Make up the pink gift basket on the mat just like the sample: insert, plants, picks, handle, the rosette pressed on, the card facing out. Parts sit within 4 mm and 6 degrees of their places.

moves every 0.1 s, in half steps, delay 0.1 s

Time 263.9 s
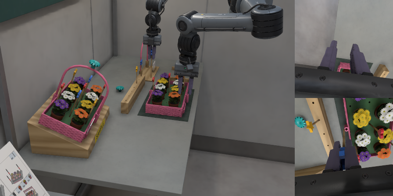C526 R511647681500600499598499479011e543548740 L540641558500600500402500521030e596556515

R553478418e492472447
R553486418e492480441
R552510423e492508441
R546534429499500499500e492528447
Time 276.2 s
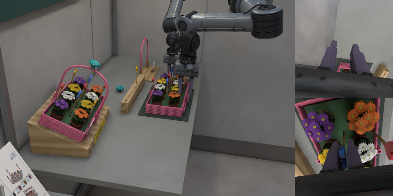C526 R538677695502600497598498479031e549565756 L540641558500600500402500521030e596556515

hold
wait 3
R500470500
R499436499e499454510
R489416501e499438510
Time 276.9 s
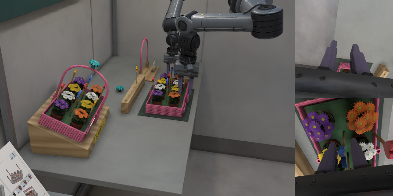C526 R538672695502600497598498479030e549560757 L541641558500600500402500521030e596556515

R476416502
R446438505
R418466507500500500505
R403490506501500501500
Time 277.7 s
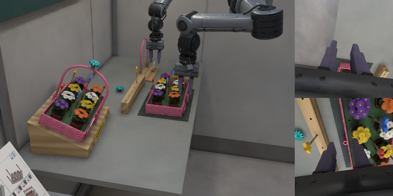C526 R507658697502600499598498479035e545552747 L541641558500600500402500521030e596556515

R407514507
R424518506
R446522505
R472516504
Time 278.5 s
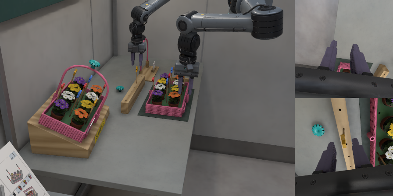C526 R487663699501600500598499479035e542558734 L540641558500600500402500521030e596556515

R500562500502500504500e501532482
R503570500e500546479
R500560500e503542479
R500534500e501528487
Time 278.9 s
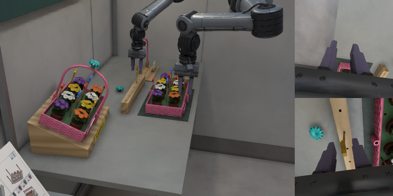C526 R487675699499600500598501479035e542566729 L540641558500600500402500521030e596556515

Re500504497
hold
R499500501500500500465
R500502500
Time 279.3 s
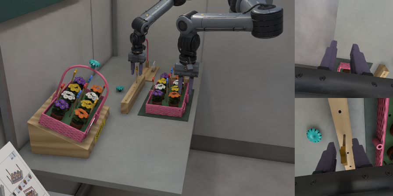C526 R487677699499600500598501479035e542567729 L540641558500600500402500521030e596556515

hold
hold
hold
hold
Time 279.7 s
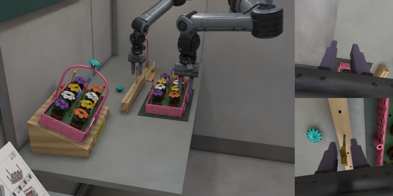C526 R487678699499600500598501479016e542567729 L540641558500600500402500521030e596556515

hold
hold
R500494500
R500472500
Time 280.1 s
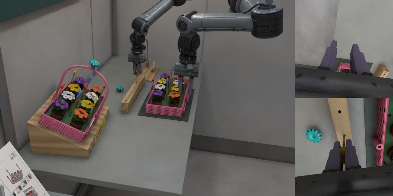C526 R487677699499600500598501479011e542567729 L540641558500600500402500521030e596556515

R499446501
R499426501
R497422500
R499450501
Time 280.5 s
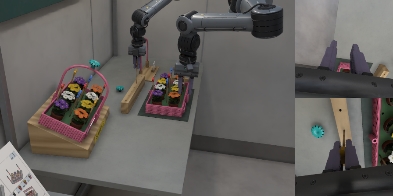C526 R487663699499600500598501479011e542557734 L540641558500600500402500521030e596556515

R500484500
hold
hold
R523488499
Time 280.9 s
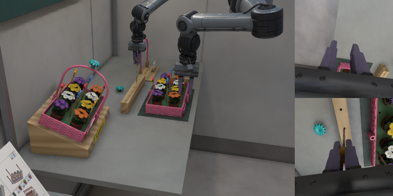C526 R487661699499600500598501479011e542556735 L540641558500600500402500521030e596556515

R551478501499500499500
R574486502497500497500
R589502500496500496500e517488562
R598512500
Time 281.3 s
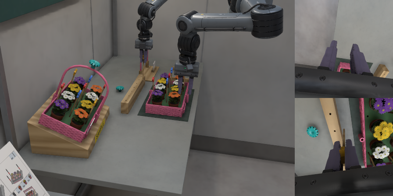C526 R502658699500600499598500479011e545552747 L540641558500600500402500521030e596556515

R593518501497500497500
R575522501
R552522499498500496500
R527514497
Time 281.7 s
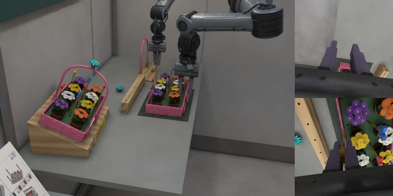C526 R518663699502600497598498479011e548555755 L540641558500600500402500521030e596556515

R508504500
hold
hold
hold
R499516499
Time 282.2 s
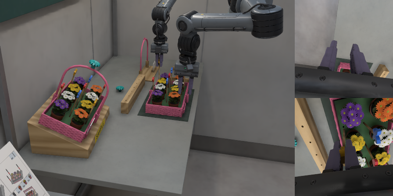C526 R519663699503600497598497479011e548555756 L540641558500600500402500521030e596555515

R497528497
R499528499
R499522501
R500516500
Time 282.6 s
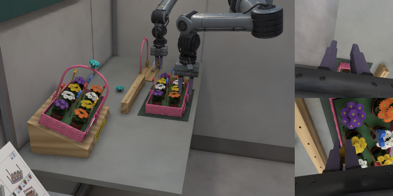C526 R519668699503600497598497479011e548559754 L540641558500600500402500521030e596555515

R501512499
R500510500
R500510500e498500496
R500516500
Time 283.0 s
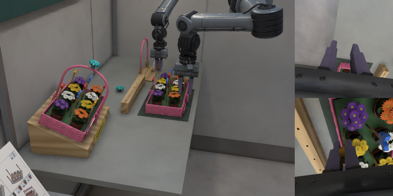C526 R519671699503600497598497479011e548560753 L540641558500600500402500521030e596556515

R500524500
R501526499
R501524499
R500514500
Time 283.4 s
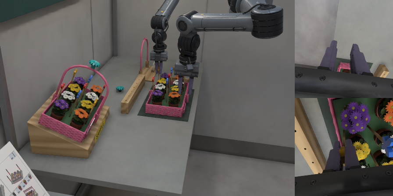C526 R519676699503600497598497479011e548563752 L540641558500600500402500521030e596556515

R500504500499500501500
hold
hold
R499502499500500500519
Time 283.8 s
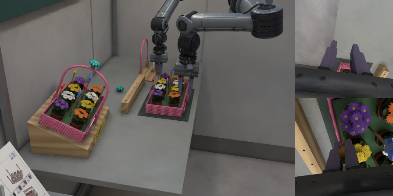C526 R519677699502600497598497479011e548564752 L540641558500600500402500521030e596556515

hold
hold
hold
hold
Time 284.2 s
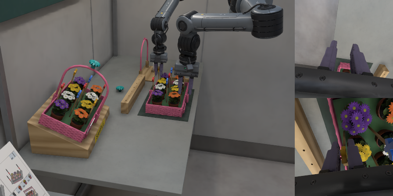C526 R519677699503600497598497479030e548564752 L540641558500600500402500521030e596556515

hold
hold
hold
R499468504
R496436510
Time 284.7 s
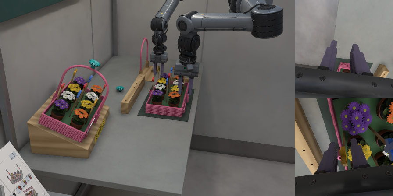C526 R519675699502600497598497479030e548562753 L541641557500600500402500521030e596556515

R491420527e510442531
R489418542497500500500e519438544 Le497500500
R483428560
R482446579497500500520
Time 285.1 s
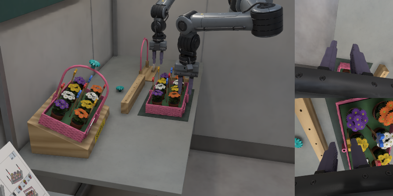C526 R517658708502600496598498479030e552550763 L540641558500600500402500521030e596556515

R477460587496500502500
R476472592496500502500
R474476593496500502500
R473478595496500502500e537482542
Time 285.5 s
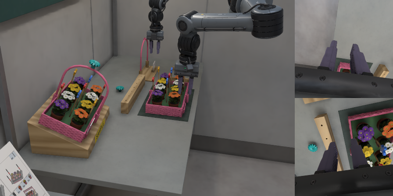C526 R511650728500600492598498479030e561545775 L540641558500600500402500521030e596556515

R473478595494500503500e534480534
R474478593493500502500
R474478593
R476478595496500502500
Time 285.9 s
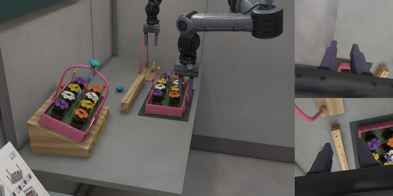C526 R506645749499599488598498479050e568542782 L540641558500600500402500521030e596556515

R474478593494500503500
R473478595496500502500
R474480593496500502500e504506504
R476484589497500503500e500512503
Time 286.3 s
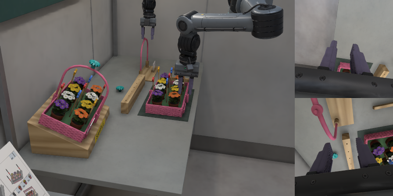C526 R500640770497599484598499479050e571542784 L540641558500600500402500521030e596556515

R481494574499500501500e491510495
R484500556499500501500e487510488
R493504529e493510493
Re500504500
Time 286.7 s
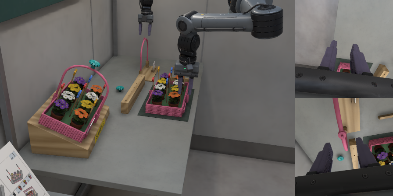C526 R497640782497598483598500480050e569545783 L540641558500600500402500521030e596556515

hold
R500500500500500500500
hold
R500506500
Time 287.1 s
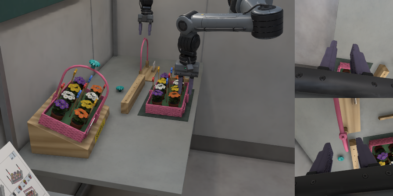C526 R497640782496598483598500479050e569545783 L540641558500600500402500521030e596556515

R499532501
R499558501
R501566501
R501556501
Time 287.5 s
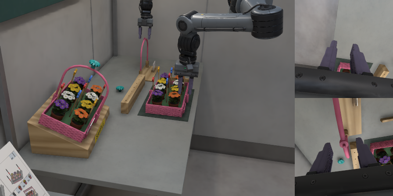C526 R497650782497598482598500480050e567551782 L540641558500600500402500521030e596556515

R500532500
hold
R499500501
R500500503500500500460
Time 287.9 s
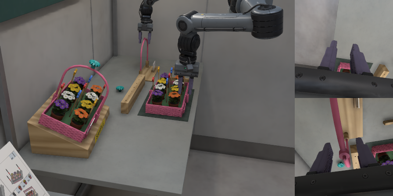C526 R497654783496598483598500480050e567553781 L540641558500600500402500521030e596556515

R500500500500500500460
R500500500500500500460
hold
hold
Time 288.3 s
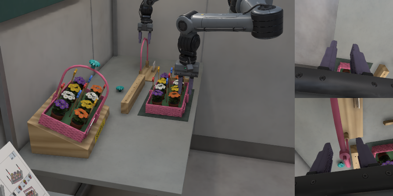C526 R497654783496598483598500480038e567553781 L540641558500600500402500521030e596556515

R500500500500500500462
hold
hold
R500496500
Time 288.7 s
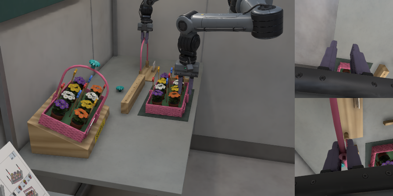C526 R497654783496598483598500480017e567553781 L540641558500600500402500521030e596556515

R500476500
R500450500
R500432500
R500430500
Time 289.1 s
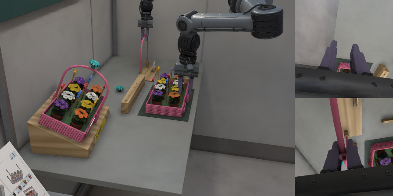C526 R497645783496598483598500480017e569548783 L540641558500600500402500521030e596556515

R500456500
hold
hold
hold
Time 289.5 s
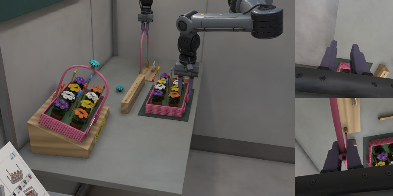C526 R497639783496598483598500480017e569545783 L540641558500600500402500521030e596556515

R523490481500486500500
R548482460500472500500e537472528
R557478452500466500500e542466528
R559480451500464500500
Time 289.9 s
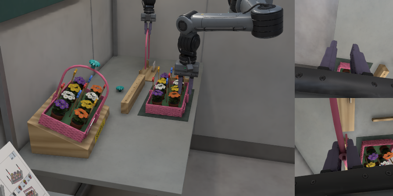C526 R505636776499598483600501496017e576540788 L540641558500600500402500521030e596555515

R557480452500464497500
R553480454499464499500
R550482457500462500500
R552482458500462500500
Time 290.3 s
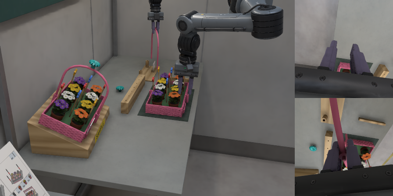C526 R517632765504599484597500525017e582537791 L540641558500600500402500521030e596556515

R549482458500464500500
R546482458500464500500
R545482457501464499500
R543482456500462497500e503478497
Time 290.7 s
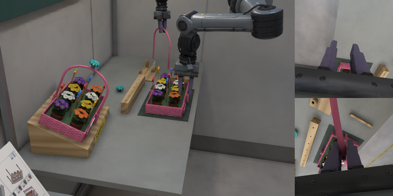C526 R528628756508599486586500551017e586534793 L540641558500600500402500521030e596556515

R540484453499462499500
R537482450500464500500
R536482449500464500500
R533482446500464500500
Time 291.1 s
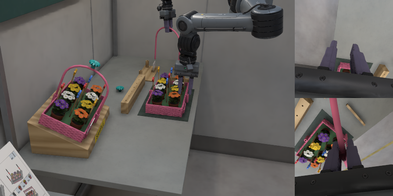C526 R536624745512599489568500573017e585530791 L540641558500600500402500521030e596556515

R529482442500464500500
R524482438500464500500
R521480435500462500500e467472468
R517480431500462500500
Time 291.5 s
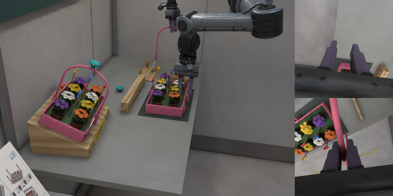C526 R542620731514599493545500589017e580525786 L540641558500600500402500521030e596556515

R511478426500464500500
R508478420499466499500
R500474411499478499500
R491472403500490500500e449474432
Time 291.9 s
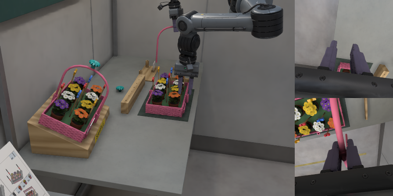C526 R543615713515599497523500597017e569520775 L540641558500600500402500521030e596556515

R485472397e450474424
R481472396e453482421
R481478396e455488419
R481488399e458494416
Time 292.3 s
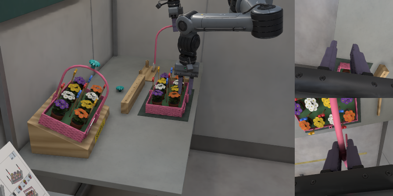C526 R540609691516599497521499598017e558516757 L540641558500600500402500521030e596556515

R482518407
R485552421
R492580449
R496594478
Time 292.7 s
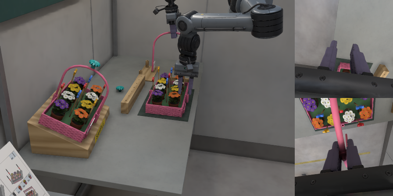C526 R536619674516599497521499598017e549522741 L540641557500600500402500521030e596556515

R498586496
R499568501
R500536503
R500512503
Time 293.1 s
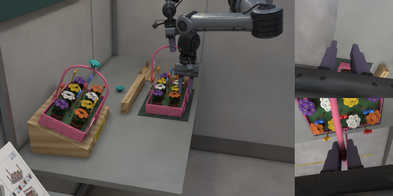C526 R536633673516599497521500598017e545532739 L540641558500600500402500521030e596556515

hold
hold
hold
R500512500e498500496
R499524499
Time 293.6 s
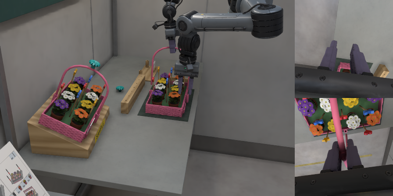C526 R536634673515599497521500598017e545532739 L540641558500600500402500521030e596555515

R499528499
R500524500
R500520500
R500518500
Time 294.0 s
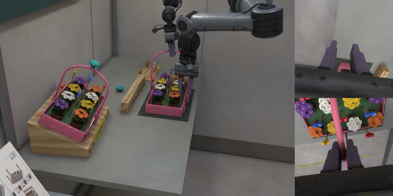C526 R536639673515599497521500598017e544535737 L540641558500600500402500521030e596555515

R500520500
R500520500
R500512500
hold
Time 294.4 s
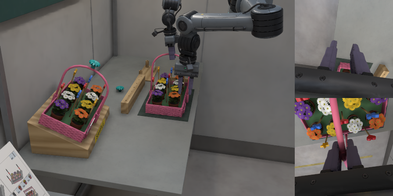C526 R536644673515599497521500598017e543538737 L540641558500600500402500521030e596555515

hold
R497512500
R494526500500500497500
R493530502
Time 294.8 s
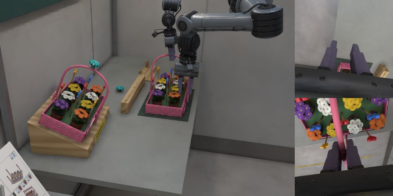C526 R536646673516599497521500598017e543540736 L540641558500600500402500521030e596555515

R494526503499502499500
R499520501
R499516499500500500500
R499510499
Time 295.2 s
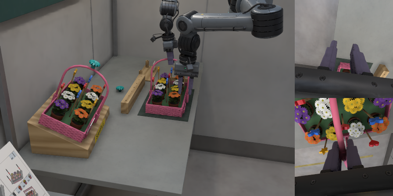C526 R535651673517598496522500598017e542543736 L540641558500600500402500521030e596555515

hold
hold
R500500500500500500533
hold
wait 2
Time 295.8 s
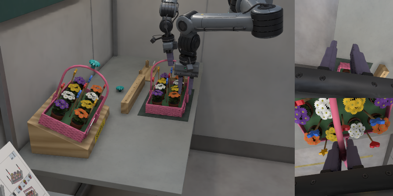C526 R535652673517598496521500598017e542543736 L540641558500600500402500521030e596555515

hold
hold
hold
hold
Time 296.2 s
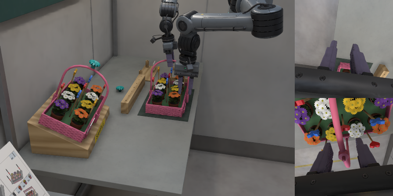C526 R535652673517598496521500598050e542543736 L540641558500600500402500521030e596555515

hold
hold
hold
hold
